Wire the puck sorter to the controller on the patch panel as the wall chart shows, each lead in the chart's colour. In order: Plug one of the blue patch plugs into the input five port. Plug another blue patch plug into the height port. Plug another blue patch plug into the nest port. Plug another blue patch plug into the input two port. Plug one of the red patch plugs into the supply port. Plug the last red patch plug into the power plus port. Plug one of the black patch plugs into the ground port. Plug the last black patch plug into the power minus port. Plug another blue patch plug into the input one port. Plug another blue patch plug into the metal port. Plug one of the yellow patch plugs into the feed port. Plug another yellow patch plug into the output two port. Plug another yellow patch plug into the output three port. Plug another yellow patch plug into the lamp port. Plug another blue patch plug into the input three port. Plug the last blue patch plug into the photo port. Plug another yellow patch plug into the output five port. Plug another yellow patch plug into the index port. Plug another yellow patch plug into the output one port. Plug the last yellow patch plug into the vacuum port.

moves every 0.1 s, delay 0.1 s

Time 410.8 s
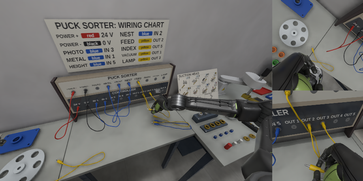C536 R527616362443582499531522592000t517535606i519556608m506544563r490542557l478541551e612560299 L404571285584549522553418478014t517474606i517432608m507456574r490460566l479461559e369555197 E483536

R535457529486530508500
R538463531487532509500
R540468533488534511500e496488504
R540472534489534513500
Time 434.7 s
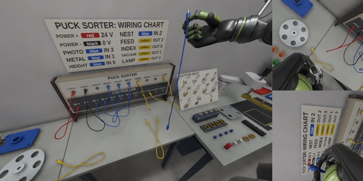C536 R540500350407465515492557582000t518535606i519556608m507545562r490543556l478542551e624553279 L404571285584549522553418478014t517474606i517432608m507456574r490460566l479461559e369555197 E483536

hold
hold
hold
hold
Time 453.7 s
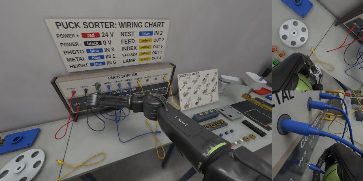C536 R460622375477584548595509530000t519535606i519555608m507545562r490543556l478542551e519571320 L405571284585549522553418478014t517474606i517432608m507456574r490460566l479461559e370555197 E483536

R501495503500499500500
R502492502
R502492503
R501493503
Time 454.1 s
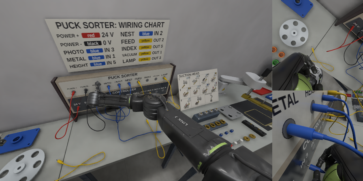C536 R460621376477585548595509531000t517535606i519556608m507545562r490543556l478542551e519571321 L405571285585549522553418478014t517474606i517432608m507456574r490460566l479461559e370555197 E483536

R500495502501499500500
hold
Rt502518489i504482488
R501497501500500501500
hold
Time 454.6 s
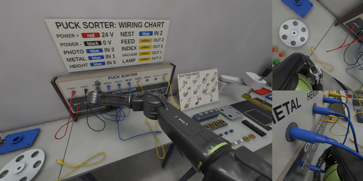C536 R460620376476585548594508532000t517535606i518556609m507545562r490543556l478542551e519570321 L405571285585549522553418478014t517474606i517432608m507456574r490460566l479461559e370555197 E483536

R500497501
R499496504500503500500
R497495507500505500500
R497494508
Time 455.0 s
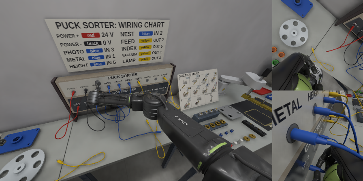C536 R459620377478585548596509528000t516535606i518556609m507545562r490543556l478542551e515570320 L404571285584549522553418478014t517474606i517432608m507456574r490460566l479461559e370555197 E483536

R498495509
R498498509501500501500
R498500507
R499500506
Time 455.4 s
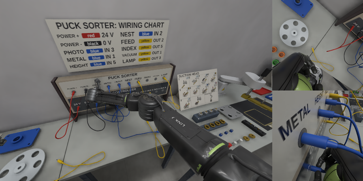C536 R459620379479585548596509527000t515536606i518556609m507545562r490543556l478542551e513570319 L404571285585549522553418478014t517474606i517432608m507456574r490460566l479461559e370555198 E483536

R500500507
R500498508
R499497508
R499498508
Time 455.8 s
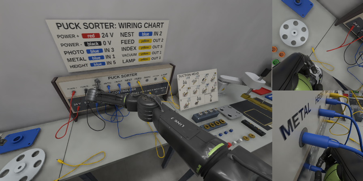C536 R459620380479585548596509527000t514536606i518556609m507545562r490543556l478542551e512570319 L404571285584549522553418477014t517474606i517432608m507456574r490460566l479461559e369555198 E483536

R499499506
R500499502
R502499498
R502500497
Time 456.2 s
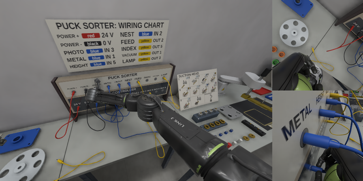C536 R459619380478584549596509527000t514536606i518557609m507545562r490543556l478542551e513570319 L404571285584549522553418477014t517474606i517432608m507456574r490460566l479461559e370555198 E483536

hold
hold
hold
hold
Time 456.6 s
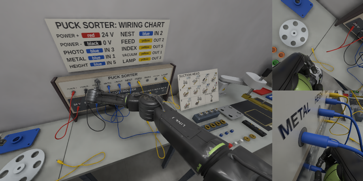C536 R459620379478584549596509527000t515536606i518556609m507545562r490543556l478542551e514570318 L405571285585549522553418478014t517474606i517432608m507456574r490460566l479461559e370555197 E483536

hold
hold
hold
R501499498
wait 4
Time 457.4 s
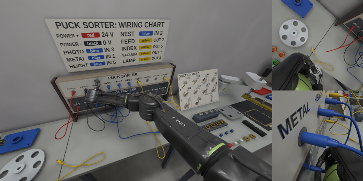C536 R459620378478585549596509527000t515536606i518556609m507545562r490543556l478542551e514570318 L405571284585549522553418478014t517474606i517432608m507456574r490460566l479461559e370554196 E483536

R501499499
R500499500t503514492i503485490
Rt501505498i501494497
Rt500499500i500501500
Rt500496500i499503500
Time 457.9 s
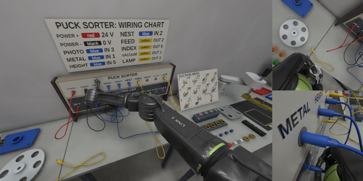C536 R459620379478585549596509527001t515535606i518557610m507545562r490543556l478542551e514570318 L405571285584549522553418478014t517474606i517432608m507456574r490460566l479461559e370555197 E483536

R501499500t500494501i499505500
Rt501489501i499512498m500499505r500498504l500498503
Rt502494501i499512498m500499506l501497505
Rt502498500i500506499m500501507r500498507l500499503
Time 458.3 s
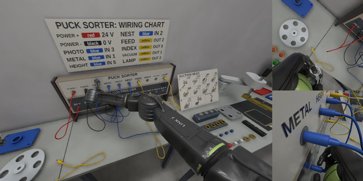C536 R459620379478585549596509527015t516526607i517568608m507544566r490542559l478540553e514570318 L405571284585549522553418478014t517474606i517432608m507456574r490460566l479461559e370555197 E483536

Rt501501500m499500506r500500504l501499505
R502497498i500498500m499500505r500500502
R502494496t500499500m500499504r500500502l501499504
R500488491r500500502l500500502
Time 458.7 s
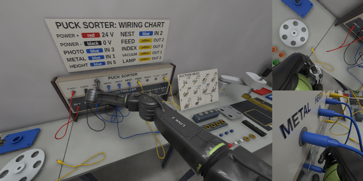C536 R459619378478584549596509527015t517526607i517568608m506544573r490541563l479539558e515570319 L405571284585549522553418478014t517474606i517432608m507456574r490460566l479461559e370555197 E483536

R497483486e500490501
R489480482499499501500r500500502l500500501e493488498
R480479481499498502500e487490493 L503499499
R474479479499495503500r500499501e485491492 L509502501500501501500
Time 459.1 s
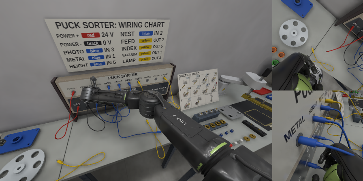C536 R453611371476585548595511529015t517526607i517568608m507544574r490541565l479539560e513566318 L405571284585549522553418478014t517474606i517432608m507456574r490460566l479461559e370555196 E483536

R473478478499492502500r500499501e486487493 L519507505501502502500
R479478473498486499500e496487498 L534513509502504503500
R489478470498480496500 L547518511502506505500e494522530
R501475471499478496500 L557521514503507506500
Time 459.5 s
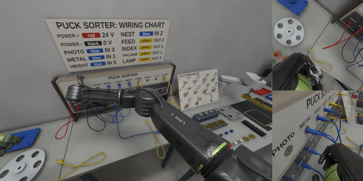C536 R444601359467586539586510550015t517526607i517568608m507544574r490540566l479539560e512561318 L421579289583553517556422472014t517474606i517432608m507456574r490460566l479461559e369560205 E483536

R510476474500479497500 L563525515503507506500
R517469482500482502500e534471515 L564525515504507506500
R522467490499486507500e542471515 L563528514504508507500
R527464496497490511500 L562528514504508507500
